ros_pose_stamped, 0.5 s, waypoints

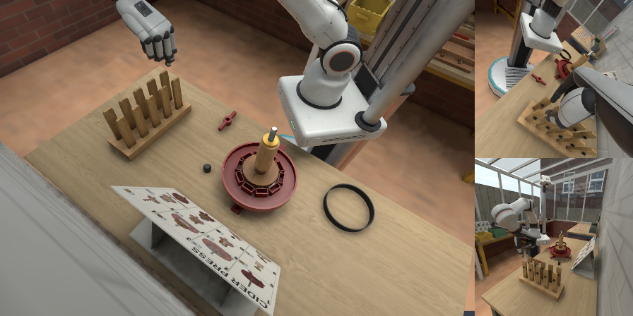R 607 -142 236, -1 0 -100, -76 65 0, 11, tips 21 43 176, 22 89 178, 9 62 106, -14 57 94, -30 56 84. Base. Camera 549 617 783, -18 -51 -84, -98 20 8
pose: {position: {x: 0.6065, y: -0.1418, z: 0.2358}, orientation: {x: 0.416, y: -0.909, z: 0.000, w: 0.005}}
gripper: {position: 0.0106}
thumb: {thumb_x: 0.0209, thumb_y: 0.0435, thumb_z: 0.1764}
index: {index_x: 0.0217, index_y: 0.0888, index_z: 0.1779}
middle: {middle_x: 0.0092, middle_y: 0.0620, middle_z: 0.1059}
ring: {ring_x: -0.0139, ring_y: 0.0570, ring_z: 0.0936}
little: {little_x: -0.0300, little_y: 0.0556, little_z: 0.0844}
base: {forward: 0.0000, left: 0.0000, turn_left: 0.000}

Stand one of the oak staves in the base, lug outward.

pose: {position: {x: 0.6126, y: -0.1516, z: 0.2017}, orientation: {x: 0.361, y: -0.933, z: -0.001, w: -0.001}}
gripper: {position: 0.0105}
thumb: {thumb_x: 0.0216, thumb_y: 0.0444, thumb_z: 0.1758}
index: {index_x: 0.0212, index_y: 0.0893, index_z: 0.1779}
middle: {middle_x: 0.0089, middle_y: 0.0619, middle_z: 0.1051}
ring: {ring_x: -0.0139, ring_y: 0.0572, ring_z: 0.0938}
little: {little_x: -0.0296, little_y: 0.0554, little_z: 0.0836}
base: {forward: -0.0001, left: -0.0002, turn_left: 0.000}
